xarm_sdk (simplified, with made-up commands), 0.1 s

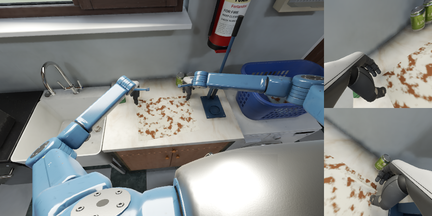R 779 -52 982, -5 1 -100, 100 0 -5, 53, tips 21 30 177, 30 104 178, 6 104 178, -18 104 173, -39 107 155. L 776 306 976, -6 0 -100, -100 1 6, 53, tips 21 -30 177, 30 -103 178, 5 -104 178, -18 -105 173, -39 -107 155. Camera 122 185 1791, 56 -5 -82, -9 -100 0
right.set_servo_cartesian([779.1, -52.0, 982.4, -176.9, -0.7, 90.0])
right.set_gripper_position(329)
right.move_thumb(21.0, 29.7, 176.6)
right.move_index(30.0, 103.6, 178.0)
right.move_middle(5.8, 103.9, 177.8)
right.move_ring(-17.7, 104.3, 172.8)
right.move_little(-38.9, 107.3, 155.2)
left.set_servo_cartesian([776.4, 305.6, 975.9, 176.7, 0.2, -90.5])
left.set_gripper_position(329)
left.move_thumb(21.4, -29.6, 176.8)
left.move_index(30.1, -103.4, 178.3)
left.move_middle(5.5, -104.1, 178.2)
left.move_ring(-18.1, -104.8, 172.5)
left.move_little(-39.5, -107.0, 155.2)

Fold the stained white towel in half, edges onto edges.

right.set_servo_cartesian([758.2, -52.1, 1017.0, -178.9, -0.4, 90.0])
right.set_gripper_position(333)
right.move_thumb(21.1, 29.0, 176.7)
right.move_index(29.9, 103.9, 177.9)
right.move_middle(5.9, 104.2, 177.7)
right.move_ring(-17.7, 104.6, 172.7)
right.move_little(-38.9, 107.6, 155.2)
left.set_servo_cartesian([755.2, 305.9, 1010.7, 178.6, 0.3, -90.5])
left.set_gripper_position(338)
left.move_thumb(21.6, -28.7, 176.8)
left.move_index(30.1, -103.8, 178.3)
left.move_middle(5.5, -104.5, 178.2)
left.move_ring(-18.0, -105.3, 172.5)
left.move_little(-39.5, -107.5, 155.2)
